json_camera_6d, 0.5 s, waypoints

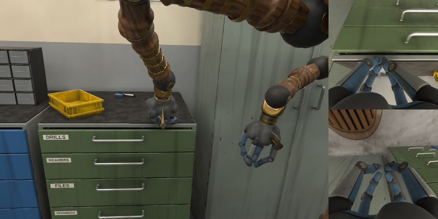R 353 205 925, -16 89 42, -73 -39 56, 20, tips 0 -20 179, 20 0 179, 0 20 179, -19 0 179. L -18 57 1047, -6 58 81, -68 57 -46, 5, tips 0 3 181, 10 -6 181, -1 -21 175, -16 -6 180. Camera 1344, 3 -95 -31
{"right": {"position": [0.353, 0.205, 0.925], "rotation": [-0.661, 0.220, -0.717, -0.733, -0.391, 0.556], "gripper": 0.020, "thumb": [0.000, -0.020, 0.179], "index": [0.020, 0.000, 0.179], "middle": [0.000, 0.020, 0.179], "ring": [-0.019, 0.000, 0.179]}, "left": {"position": [-0.018, 0.057, 1.047], "rotation": [0.732, 0.581, -0.355, -0.678, 0.574, -0.459], "gripper": 0.005, "thumb": [0.000, 0.003, 0.181], "index": [0.010, -0.006, 0.181], "middle": [-0.001, -0.021, 0.175], "ring": [-0.016, -0.006, 0.180]}}

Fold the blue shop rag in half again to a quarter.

{"right": {"position": [0.353, 0.206, 0.925], "rotation": [-0.661, 0.220, -0.717, -0.733, -0.393, 0.555], "gripper": 0.021, "thumb": [0.000, -0.020, 0.179], "index": [0.020, 0.000, 0.179], "middle": [0.000, 0.020, 0.179], "ring": [-0.020, 0.000, 0.179]}, "left": {"position": [-0.018, 0.054, 1.045], "rotation": [0.731, 0.580, -0.361, -0.680, 0.568, -0.464], "gripper": 0.000, "thumb": [0.000, -0.016, 0.170], "index": [-0.017, 0.000, 0.163], "middle": [0.000, -0.006, 0.167], "ring": [0.012, 0.000, 0.164]}}
